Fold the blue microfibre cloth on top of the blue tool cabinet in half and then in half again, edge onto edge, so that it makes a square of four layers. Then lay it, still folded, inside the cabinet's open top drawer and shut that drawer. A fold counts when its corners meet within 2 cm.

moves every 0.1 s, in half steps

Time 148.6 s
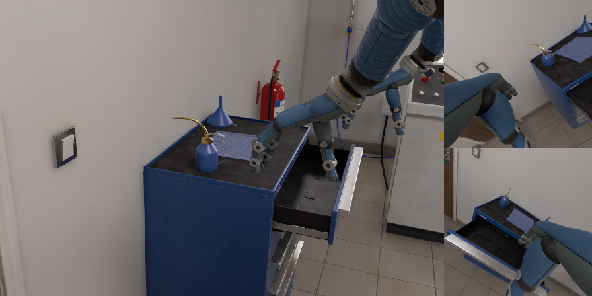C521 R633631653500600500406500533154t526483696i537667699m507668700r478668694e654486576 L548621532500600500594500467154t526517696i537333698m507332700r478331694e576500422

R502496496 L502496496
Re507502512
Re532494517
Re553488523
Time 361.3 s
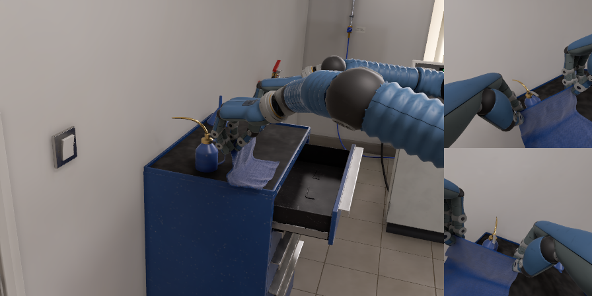C521 R533632653464593495415469543000t527564699i536586701m507581700r478581694e695590641 L511632602486592536585530456000t526437698i537415701m507420698r478419694e560552454

hold
R501496498
hold
hold
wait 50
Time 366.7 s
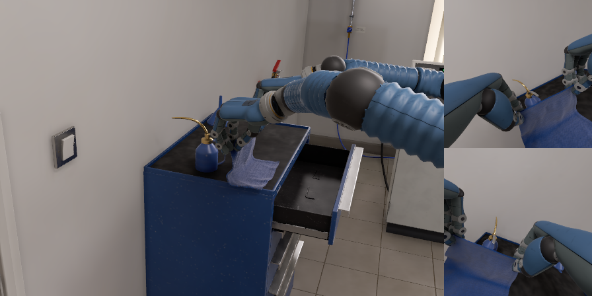C521 R533633653464593495415469543000t527564699i536587701m507581700r478581694e695590641 L511632602486592536585530456000t526437698i537415701m507420698r478419694e560553454

R504512495502500501500 L507512494501498503500
R507530494503500504500 L512530493502498505500
R513548495505498504500 L520548490501498507500
R518554495506498507500 L523552489501498507500
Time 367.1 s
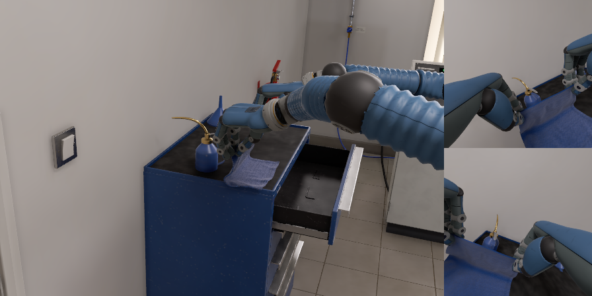C521 R533638653462592497416467543000t527564699i536587701m507581700r478581694e697591641 L512638601482591537584533457000t526437698i537415701m507420698r478419694e560554454

R523554493506498507500 L527552489501496507500
R527552489504498506500 L533548487501496507500
R530550488505498504500 L535546486501496507500e505542522
R533548487505498504500 L538542485498496508500
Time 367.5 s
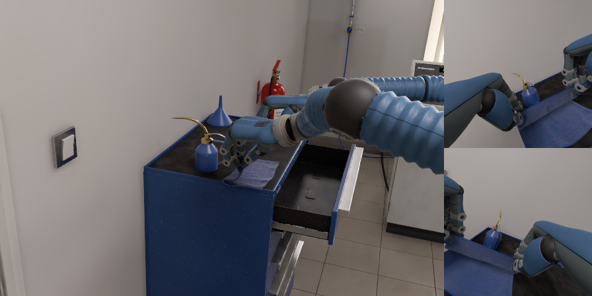C521 R538648652458591499417462541000t527564699i536587701m507581700r478581694e703592641 L517647600477590538583538460000t526437698i537415701m507420698r478419694e560558456

R532546484505498504500 L541542484499496506500
R534544485505498504500 L543540485499496506500
R534544485503498504500 L545538484499498506500
R534542483503498504500 L544536485499498506500
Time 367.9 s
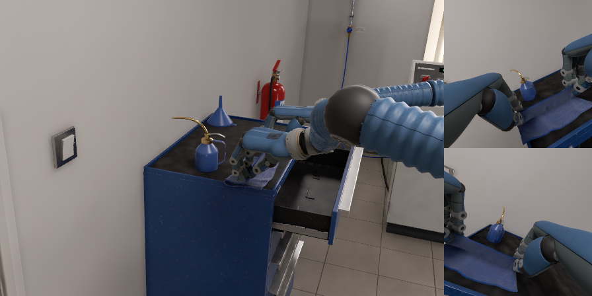C521 R543656650455589501418458539000t527564699i536587701m507581700r478581694e709592641 L524654597472588537582542462000t526437698i537415701m507420698r478419694e561561458

R532538484503498504500 L543534485499498506500
R529532485503498504500 L537528486500496504500
R518522489 L525518489
R510510493500498500500
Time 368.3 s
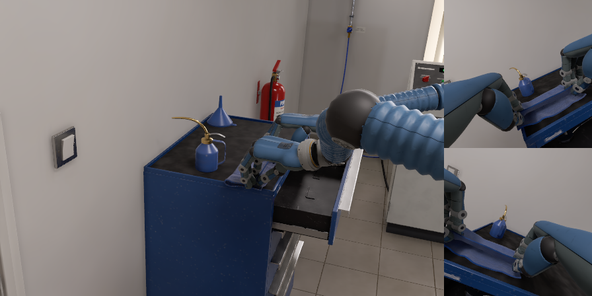C521 R547661648453588502419456538000t527564699i536587701m507581700r478581694e713593640 L530659596468587537582545464000t526437698i537415701m507420698r478419694e562564460

R503500495
L500496496
hold
hold
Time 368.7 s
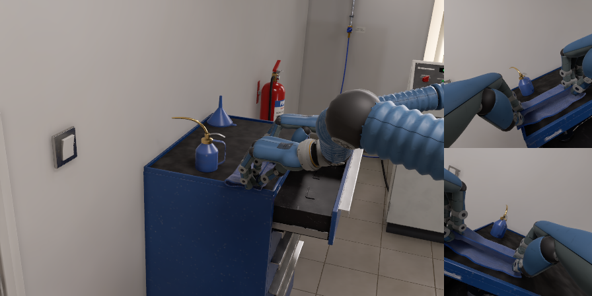C521 R547662648454589502418456537000t527564699i536587701m507581700r478581694e713592640 L530659596469588537582544464000t526437698i537415701m507420698r478419694e562564460

hold
R504496497
R503496499 L502496496
Re494514499
hold
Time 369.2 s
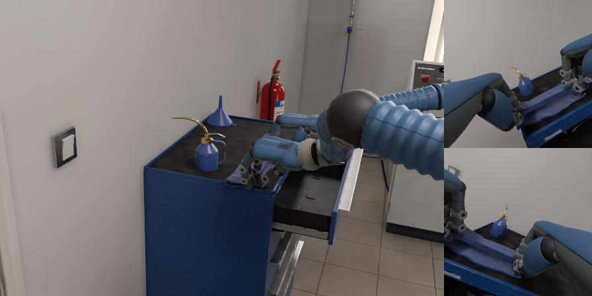C521 R547661648453589502418456537000t527564699i536587701m507581700r478581694e713592640 L530659596469588537582544464000t526437698i537415701m507420698r478419694e562564460

R504496497
hold
hold
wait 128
R491484500 L488484501
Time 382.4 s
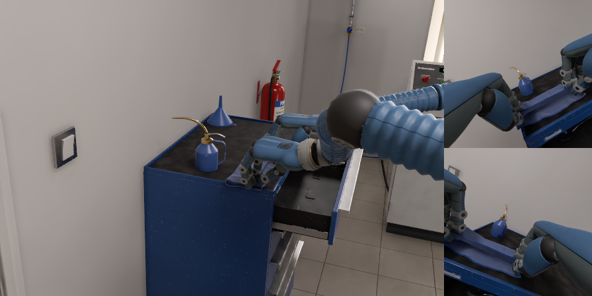C521 R547661648454589502418456537000t527564699i536587701m507581700r478581694e713593640 L530659596469588537582544464000t526437698i537415701m507420698r478419694e562564460

R478470505 L476472504
R465456508 L463458509
R463452509 L461456508
R464450507 L458454509e501504503
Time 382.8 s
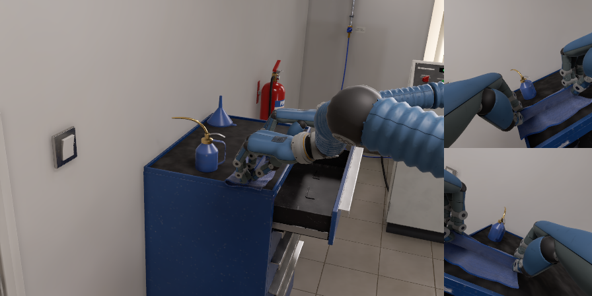C521 R542656650454589501418457537000t527564699i536587701m507581700r478581694e709593640 L524654598469588537582544463000t526437698i537415701m507420698r478419694e562562460

R465448508 L460454510
R467448509 L460452510
R470454508 L464458510
R488482503 L484482501
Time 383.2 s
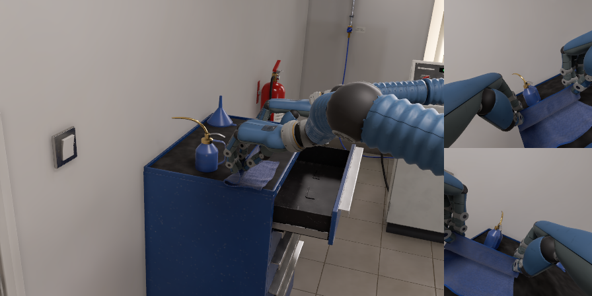C521 R536648652454589501418457537000t527564699i536587701m507581700r478581694e704593641 L517647600470588536582543463000t526437698i537415701m507420698r478419694e562560459

R506514496 L508512493
R525538489 L534534485
R533544487e515522496 L542540482501500503500
R537542486e515520496 L543538483
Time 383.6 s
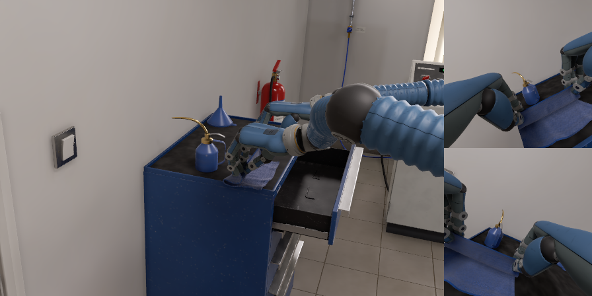C521 R538653651454589502418456537000t527564699i536587701m507581700r478581694e706594641 L520651599469588537582544464000t526437698i537415701m507420698r478419694e562561459

R535542486e517514497 L543538483
R534542485 L541536484
R528536487 L534530483
R519522491 L523518489
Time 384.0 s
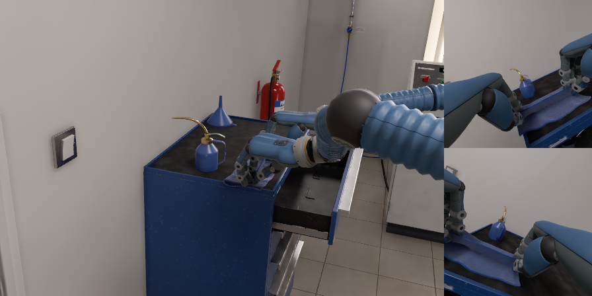C521 R543660649453588502418456537000t527564699i536587701m507581700r478581694e710595640 L527658597468587537582545464000t526437698i537415701m507420698r478419694e562564460

L512506493
R504498495
hold
hold
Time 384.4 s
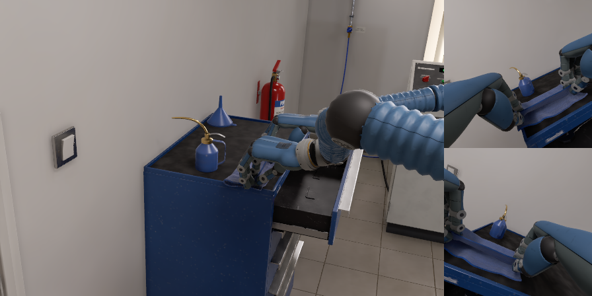C521 R544662649453588502418456537000t527564699i536587701m507581700r478581694e711594640 L528659596469588537582545463000t526437698i537415701m507420698r478419694e562564460

hold
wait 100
R504496497t504536486i500477491m501490495r500501500 L502494496t504468487i498523491
R504494497t502522491i501488495m501499497r500506500 Lt503480492i499513495m500499499r499494500
R504492497t500499497i501507499m500513499r500510499 L502492496t501501498i500495499m500486501r500490499
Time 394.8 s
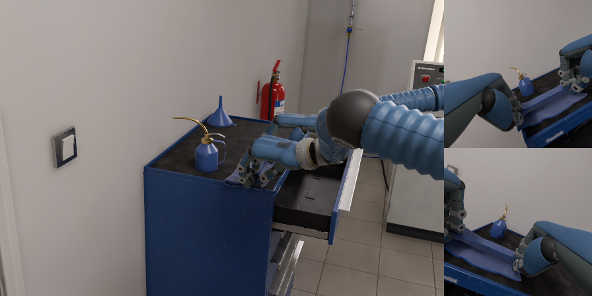C521 R545661649454589502418456537000t527565698i537588701m507583700r478584694e711594640 L529659596469588537582544463000t526437698i537414701m507419698r478416694e562564460

R502490496t499485499i500510498m501513498r500517500 L503492495t501514500i500485500m500480501r500482500
Rt499481500i500518500m500517500r501511499 L503490495t501516501i500482500m500482501r501489500
R503492495i500512499m500512501r500511500 L504490495t500515501i500486499m500490501r500489501
R504492495t500494501i500504500m500507502 Lt500505501i500496499
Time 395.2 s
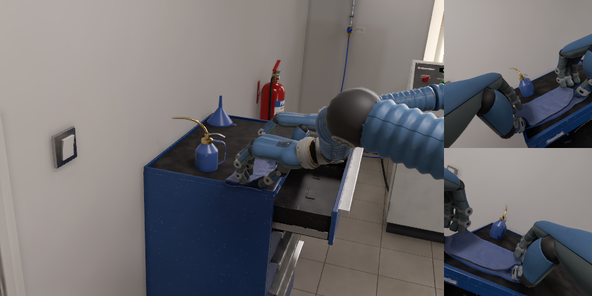C521 R545660649454589502418456537029t526548698i537604700m507601699r478600693e711594640 L529658596469588537582545463029t526453698i537397700m507398699r478400694e562563460

R504492495m500502501 L504492497t500501500m500499500
R504492495 L504492497t500499500
R507492494t500501500 L506490496
R517488492 L516490490
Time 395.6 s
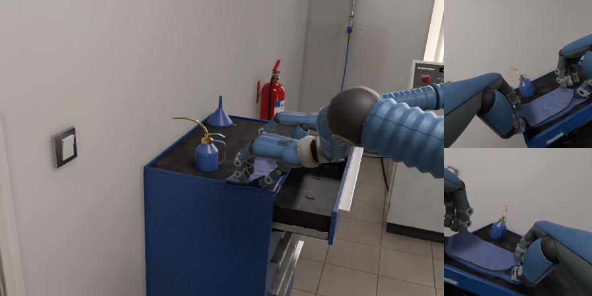C521 R545660649454589502418456537029t526547698i537602700m507602700r478602693e712593640 L529657596469588537582544463029t526452698i537398700m507398699r478397694e562563460

R527486489 L528488487
R538484485 L536486484e503500504
R542484482 L541484484e504502506
R543480483 L541478484
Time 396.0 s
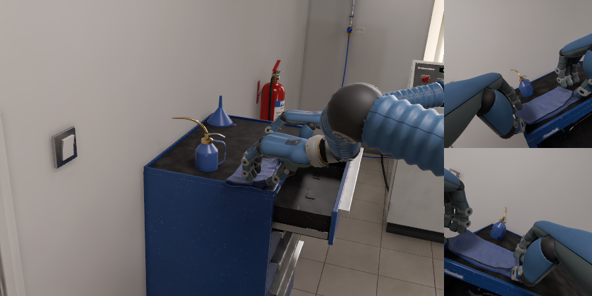C521 R551657647453588502418456537029t526548698i537602700m507602700r478602693e717590640 L535655594469587537582545463029t526452698i537398700m507398699r478397694e562561459

R544474481 L545470484
R552460478 L550458482
R558448476 L557448478
R554448479 L554448479
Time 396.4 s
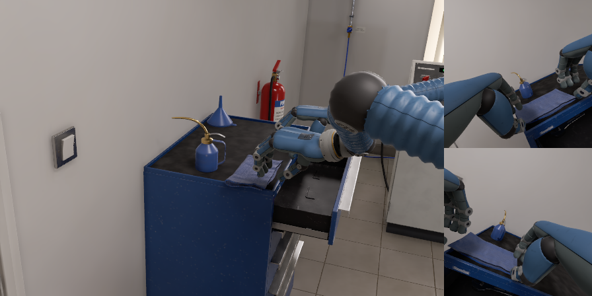C521 R560651644453588503419455537029t526548698i537602700m507602700r478602693e725583639 L544648591468587537582545464029t526452698i537398700m507398699r478397694e562555458

R544456481 L546454482
R527474489 L527474489
hold
hold
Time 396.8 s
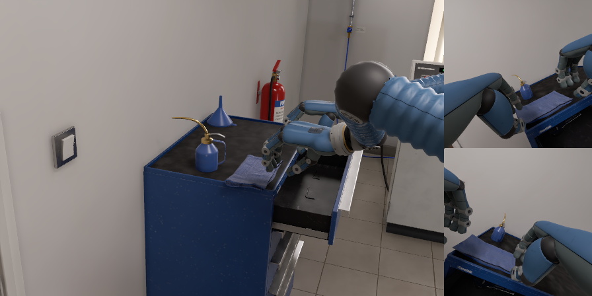C521 R565647642453588502418456537029t526548698i537602700m507602700r478602693e730578637 L549644589469587537582545464029t526452698i537398700m507398699r478397694e564551458

hold
hold
hold
hold
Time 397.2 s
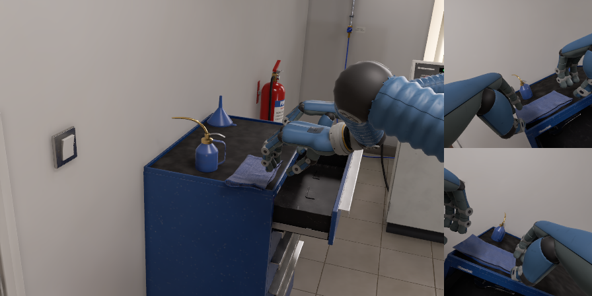C521 R565647642454589502418456537029t526548698i537602700m507602700r478602693e730578637 L549644589469588537582544463029t526452698i537398700m507398699r478397694e564550458

L502494496
R502496496 L501494498
hold
hold
hold
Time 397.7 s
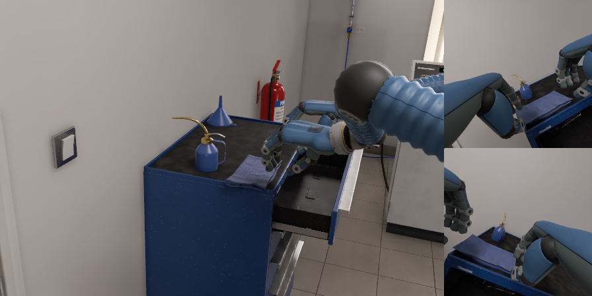C521 R565646642454589502418456537029t526548698i537602700m507602700r478602693e730578637 L549644589469588537582544463029t526452698i537398700m507398699r478397694e564550458

R497494496501508498500t500499500i500501500m500501500r500501500 L503492479499502502500t500503500i500497500m500497500r500497500
R492494498500514496500 L501488461496502505500e492494485
R484492497500526491500 L499480436494504508500i500498500
R478490499499532488500 L500478420490506511500
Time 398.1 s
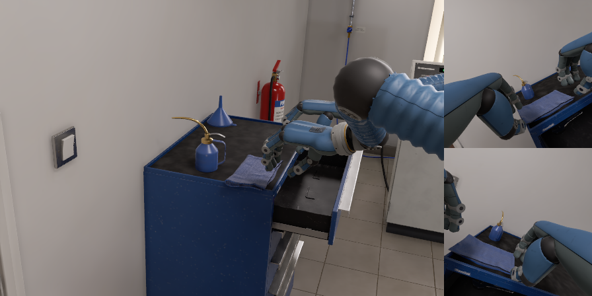C521 R563646642456590505420458543030t526547698i537603700m507603700r478603693e728580638 L549642584467587536580546462034t526455698i537395700m507395699r478395694e562548454

R476490500500538485500 L499476407490508513500
R474490503500540485500e408562512 L496476399490510513500e482456443
R475490502500542485500 L492480395490512511500e476460429
R474492503500542485500 L486484392492514512500e471466416
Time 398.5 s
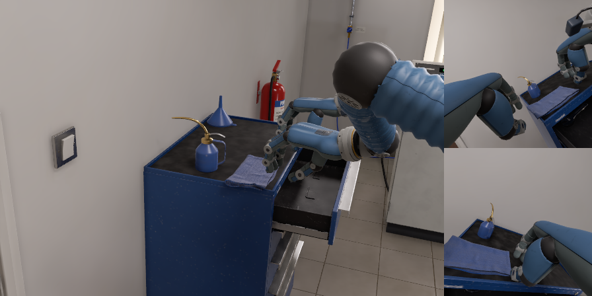C521 R560645644466593513430465562031t526547698i537603700m507603700r478603693e714589640 L548638567462586534573551455034t526455698i537395700m507395699r478394694e558539443

R474492503500542485500 L480490391495520511500e468474403
R471492504499542484500 L476496392499524511500e462486387
R472492503499544484500 L468502394503528508500e457500370
R471496502498544486500 L464506397506530507500e457514356
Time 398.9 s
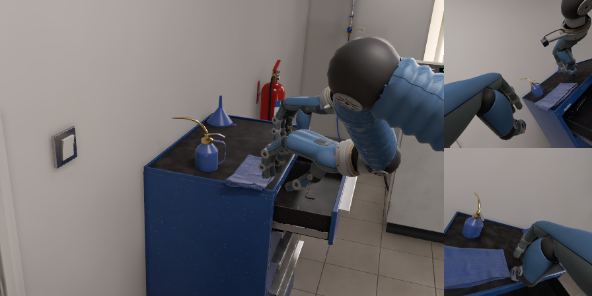C521 R556644646478596518446472579031t526547698i537603700m507603700r478603693e694599640 L543637550460583540562556445034t526455698i537395700m507395699r478394694e552535423

R471498502497544488500 L462510401508530506500
R472500503496542489500e375516475 L463512403511532505500
R474502503493542490500e384502475 L464512406512532503500
R474504503493542492500e387494472 L462512407511534505500
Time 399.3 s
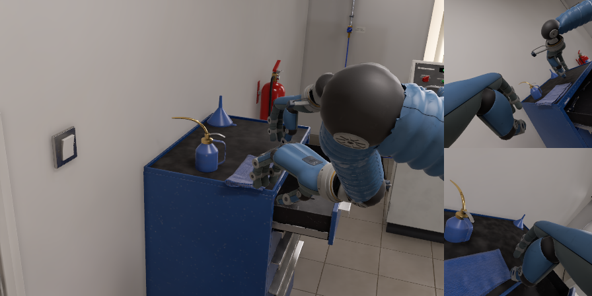C521 R551645646489598519467479592031t526547698i537603700m507603700r478603693e674602637 L537638534465578552547562438034t526455698i537395700m507395699r478394694e545541395

R473506501492544494500e394498468 L464512406511534505500
R473508501491544496500e398486468 L463512408513534506500
R476508500492542498500e409482469 L464512411512532503500
R477506502492538498500e417476470 L465514413512530503500
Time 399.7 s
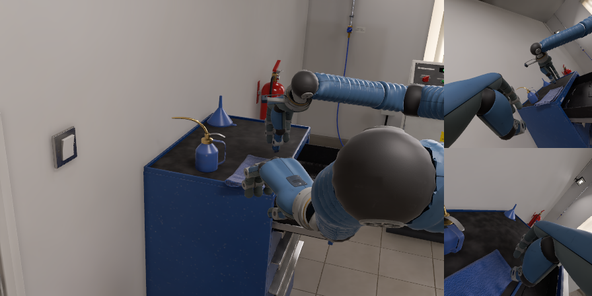C521 R547647647497599514492486599031t526547698i537603700m507603700r478603693e658600632 L531640520474573563531568434034t526455698i537395700m507395699r478394694e545553365

R480506500494532499500e431482472 L469510424510524502500e527610367
R485504500496526500500e441484475 L474510437509520504500e529610390
R487502499496522500500e449488476 L478506448507516503500e527598418
R489502499496520500500e453488478 L478506452508514502500e522576439
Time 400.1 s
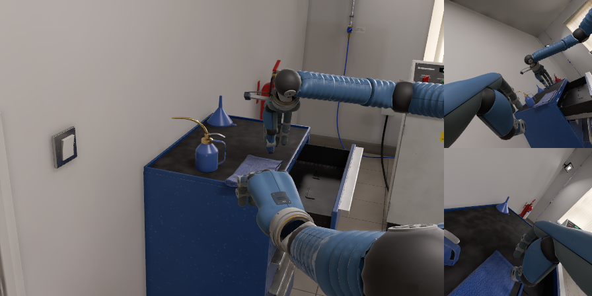C521 R543649647499600510510490599031t526547698i537603700m507603700r478603693e648597628 L527642509482569570519572433034t526455698i537395700m507395699r478394694e551569344

R488502501496520500500e454486476 L476506451508512502500e520548461
R487504499496522500500e452484475 L478508452508514502500e507510481
R487504499496522500500e451484473 L480508453505514503500e500478504
R487502499496522500500e451482473 L483508457505516503500e490454522
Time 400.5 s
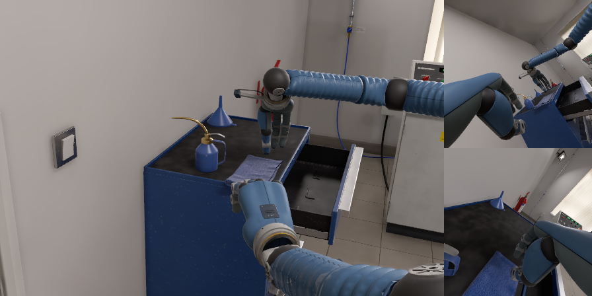C521 R541650647501600506524494597031t526547698i537603700m507603700r478603693e642594625 L523643501487566574512575435034t526455698i537395700m507395699r478394694e554573337

R491502500496518500500e456482475 L484506459504514502500e487450532
R494498499497514501500 L488504468502512501500e488460530
Le491480520
L500498491
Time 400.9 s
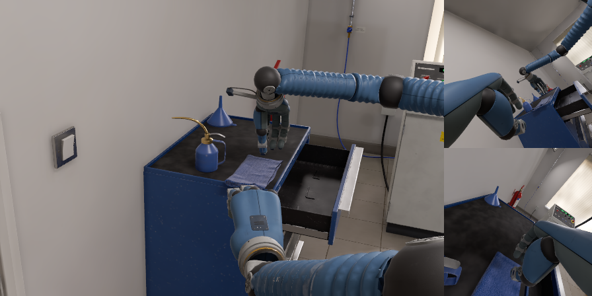C521 R539651647501600503533496594031t526547698i537603700m507603700r478603693e637591623 L520644496492563577506577437034t526455698i537395700m507395699r478394694e553567339

hold
hold
L501498498500500500500
L501498498
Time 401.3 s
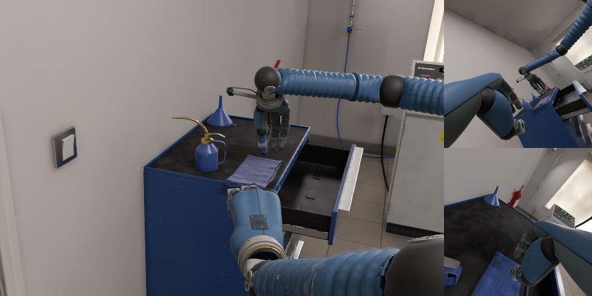C521 R539651647501600504533496594031t526547698i537603700m507603700r478603693e637591623 L520644496492564576506577436034t526455698i537395700m507395699r478394694e553566339

hold
hold
hold
hold
R502496501 L502498501
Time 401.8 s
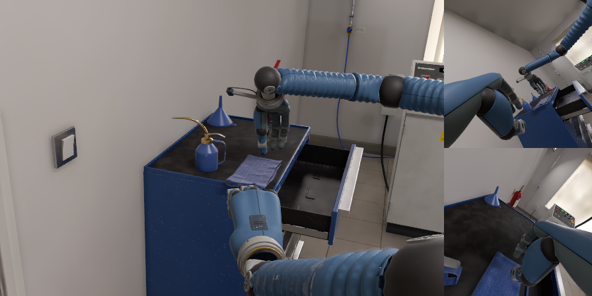C521 R539651647501600504533496594031t526547698i537603700m507603700r478603693e637591623 L520644496492564577506577436034t526455698i537395700m507395699r478394694e553566339

hold
hold
L501498498
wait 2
R502512496t500499500i500501500r500501500e486498491
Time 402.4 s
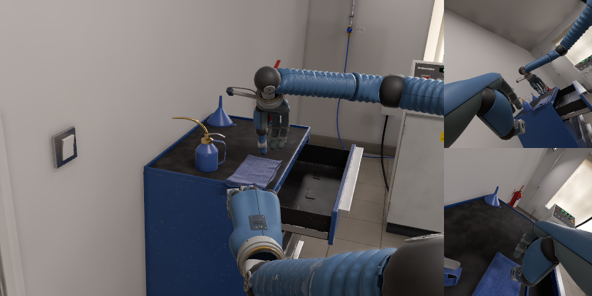C521 R539651647501600504533496594031t526547698i537603700m507603700r478603693e637591623 L520644496492564577506577436034t526455698i537395700m507395699r478394694e553566339

R502528496e490496493
R504542497e485490493
R503544499e490492493
R503540499e490488493
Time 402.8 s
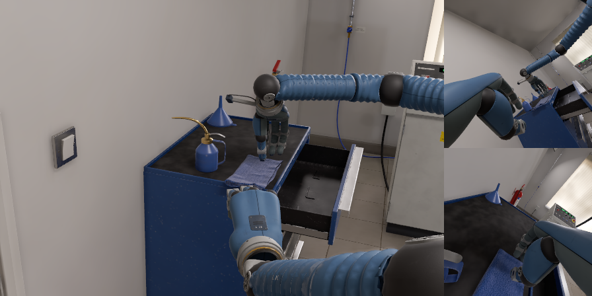C521 R539658647501600504533496594032t526546698i537604700m507603700r478604693e637589623 L520644496492564577506577436034t526455698i537395700m507395699r478394694e553567339

R504534497e488488492
R504520497e486490491
hold
Rm500501500
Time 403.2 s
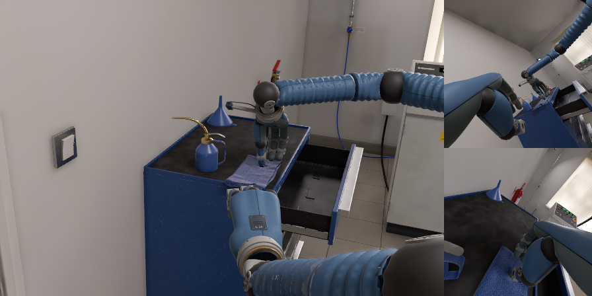C521 R539662647501600504533496594032t526546698i537604700m507603700r478604693e637587623 L520644496492564577506577436034t526455698i537395700m507395699r478394694e553567339

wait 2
R504500497
R504502497
Rt501499500
R503502499
R503504499
Rm500501500
R504504497500500500500t501499500
hold
R503502499
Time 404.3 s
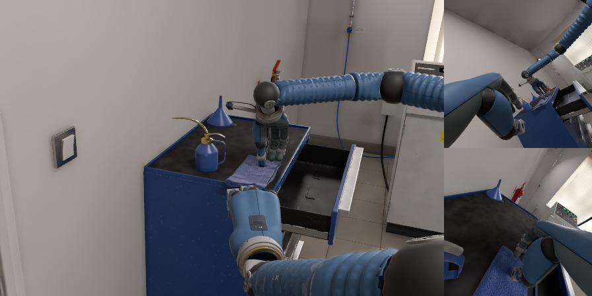C521 R539663647501600503533497594032t527547698i537604700m507604700r478604693e638587624 L520644496492564577506577436034t526455698i537395700m507395699r478394694e553567339

R503502499t500498500
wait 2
Rt500503501i500495500m500495500r500496500
R503502495
R501504494t500504500i500494500m500495500r500496500
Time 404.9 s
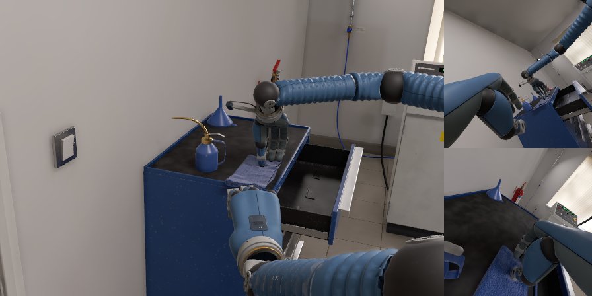C521 R539663647501600503533497594026t526548698i537600700m507600699r478601693e638587624 L520644496492564577506577436034t526455698i537395700m507395699r478394694e553567339

R501504494t500506500i500494500m500495500r500496500
R501504494t500505500i500494500m500495500r500496500
R501504494t500505500i500494500m500495500r500496500
R502504492t500506500i500494500m500495500r500496500
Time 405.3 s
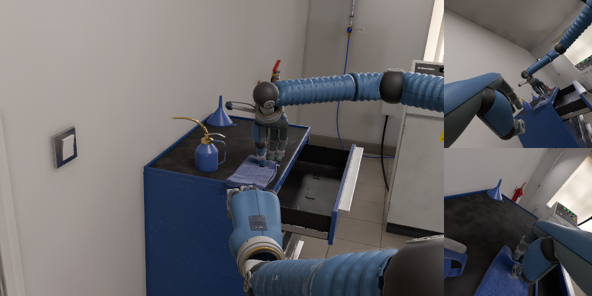C521 R539663646501600503533497594014t526553698i537593700m507594699r478596693e637587623 L520644496492564577506577436034t526455698i537395700m507395699r478394694e553567339

Rt501506500i500494500m500495500r500496500
R503504493t501506500i500493500m500495500r500496500
R503504495t500506499i500493499m500495500r500496500
R501504494t500504499i500492499m500495500r500496500
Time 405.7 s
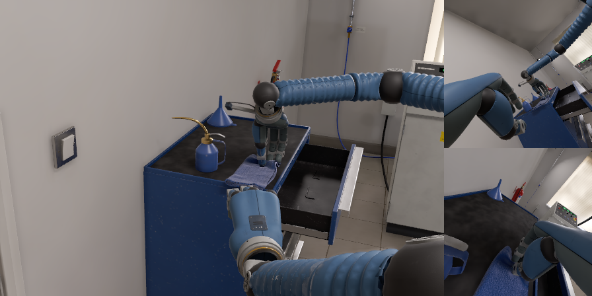C521 R538663645501600503533497594004t526558699i537586701m507588700r478591693e637587623 L520644496492564577506577436034t526455698i537395700m507395699r478394694e553567339

R501504494t500501499i500493499m500495500r500496500
R502504492i500498499m500494500r500495500
Rm500494500r500495500
Rt501508498i499493498m500499499r500493500
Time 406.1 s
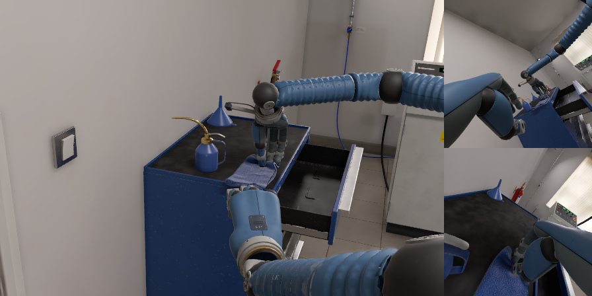C521 R538663645501600504533496594001t526557698i537585700m507583700r478585694e636587623 L520644496492564577506577436034t526455698i537395700m507395699r478394694e553567339

Rt502520495i499486496m500497497
R502504496t503531489i499479492m501493495r500497500
Rt504534487i499478491m501491495
Ri498477491
